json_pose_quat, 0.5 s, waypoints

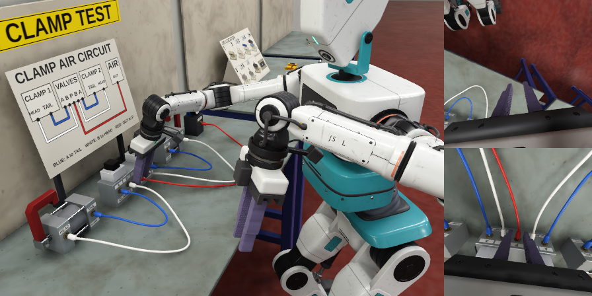R 634 -197 60, 29 -21 -93, 59 81 0, 30. L 438 320 192, 24 0 -97, 0 100 0, 30. Base. Camera 583 867 677, -18 -87 -46, -98 22 -4
{"right": {"position": [0.634, -0.197, 0.060], "rotation": [0.172, 0.306, 0.935, -0.058], "gripper": 0.030}, "left": {"position": [0.438, 0.320, 0.192], "rotation": [0.122, -0.001, 0.992, 0.001], "gripper": 0.030}, "base": [0.000, 0.000, 0.000]}

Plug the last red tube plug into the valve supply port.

{"right": {"position": [0.574, -0.226, 0.138], "rotation": [0.162, 0.224, 0.960, -0.037]}}
